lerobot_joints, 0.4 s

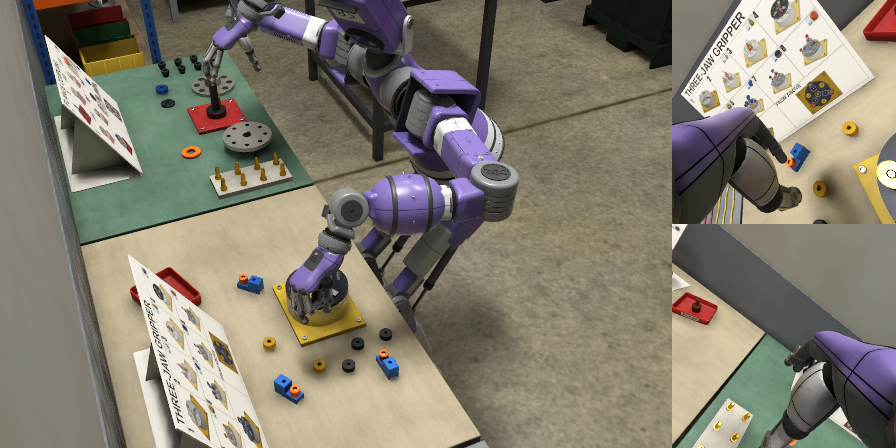R joints 132 48 -52 125 -94 114 -109, 422 -156 331, 0 0 -100, 100 0 0, 96, tips 15 -12 123, 21 106 124, 4 106 125, -13 107 122. L joints 137 87 -101 104 64 -66 26, 505 490 138, -4 23 -97, -99 -15 1, 20, tips 15 -22 125, 15 -72 125, 6 -43 74, -10 -40 66. Torso joints 362. Base. Camera 888 1447 1211, -32 -70 -64, -90 43 -2
{"right_j1.pos": 132.3, "right_j2.pos": 48.2, "right_j3.pos": -52.3, "right_j4.pos": 125.5, "right_j5.pos": -94.2, "right_j6.pos": 114.2, "right_j7.pos": -109.3, "right_grip.pos": 100, "right_thumb_x.pos": 14.9, "right_thumb_y.pos": -11.9, "right_thumb_z.pos": 123.1, "right_index_x.pos": 21.1, "right_index_y.pos": 105.6, "right_index_z.pos": 124.2, "right_middle_x.pos": 3.9, "right_middle_y.pos": 106.2, "right_middle_z.pos": 125.3, "right_ring_x.pos": -12.6, "right_ring_y.pos": 106.7, "right_ring_z.pos": 121.6, "left_j1.pos": 136.7, "left_j2.pos": 86.6, "left_j3.pos": -101.2, "left_j4.pos": 104.0, "left_j5.pos": 64.0, "left_j6.pos": -66.3, "left_j7.pos": 26.2, "left_grip.pos": 21, "left_thumb_x.pos": 15.1, "left_thumb_y.pos": -22.4, "left_thumb_z.pos": 124.6, "left_index_x.pos": 14.9, "left_index_y.pos": -71.6, "left_index_z.pos": 125.4, "left_middle_x.pos": 6.5, "left_middle_y.pos": -43.3, "left_middle_z.pos": 73.9, "left_ring_x.pos": -10.0, "left_ring_y.pos": -40.4, "left_ring_z.pos": 66.1, "t1.pos": 361.7, "forward.pos": 0.0, "left.pos": 0.0, "turn_left.pos": 0.0}

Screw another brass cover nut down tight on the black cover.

{"right_j1.pos": 132.5, "right_j2.pos": 48.3, "right_j3.pos": -52.5, "right_j4.pos": 125.4, "right_j5.pos": -94.1, "right_j6.pos": 113.9, "right_j7.pos": -109.4, "right_grip.pos": 100, "right_thumb_x.pos": 14.9, "right_thumb_y.pos": -11.9, "right_thumb_z.pos": 123.1, "right_index_x.pos": 21.1, "right_index_y.pos": 105.6, "right_index_z.pos": 124.3, "right_middle_x.pos": 3.9, "right_middle_y.pos": 106.2, "right_middle_z.pos": 125.3, "right_ring_x.pos": -12.6, "right_ring_y.pos": 106.7, "right_ring_z.pos": 121.6, "left_j1.pos": 137.5, "left_j2.pos": 68.7, "left_j3.pos": -114.3, "left_j4.pos": 88.9, "left_j5.pos": 57.2, "left_j6.pos": -87.7, "left_j7.pos": 78.5, "left_grip.pos": 21, "left_thumb_x.pos": 15.0, "left_thumb_y.pos": -22.4, "left_thumb_z.pos": 124.5, "left_index_x.pos": 14.8, "left_index_y.pos": -70.6, "left_index_z.pos": 125.4, "left_middle_x.pos": 6.4, "left_middle_y.pos": -43.7, "left_middle_z.pos": 73.3, "left_ring_x.pos": -10.0, "left_ring_y.pos": -40.4, "left_ring_z.pos": 65.9, "t1.pos": 361.5, "forward.pos": -0.1, "left.pos": 0.0, "turn_left.pos": 0.0}
